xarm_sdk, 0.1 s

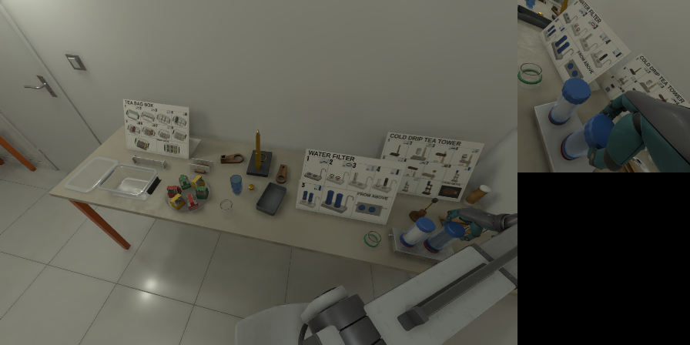R 386 -574 181, -1 0 -100, 98 22 -1, 52, tips 14 13 122, 24 80 123, 6 80 123, -8 29 70, -16 30 60. Base. Head -2 48. Camera 31 166 914, 67 -2 -74, -4 -100 0
arm.set_servo_cartesian([386.4, -573.9, 180.9, -179.6, -0.3, 102.7])
arm.set_gripper_position(473)
arm.move_thumb(14.5, 12.9, 122.2)
arm.move_index(24.5, 79.7, 123.3)
arm.move_middle(6.4, 79.8, 123.0)
arm.move_ring(-8.2, 29.0, 70.1)
arm.move_little(-16.4, 30.5, 60.5)
base.move(0.0, 0.0, 0.0)
head.move(-2.0, 47.9)

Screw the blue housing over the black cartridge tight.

arm.set_servo_cartesian([385.5, -573.5, 180.7, -179.7, 0.1, 74.2])
arm.set_gripper_position(338)
arm.move_thumb(16.5, 28.9, 119.9)
arm.move_index(23.5, 73.7, 122.3)
arm.move_middle(6.3, 70.4, 120.8)
arm.move_ring(-8.2, 28.0, 66.1)
arm.move_little(-16.5, 31.0, 57.8)
base.move(-0.1, -0.1, 0.0)
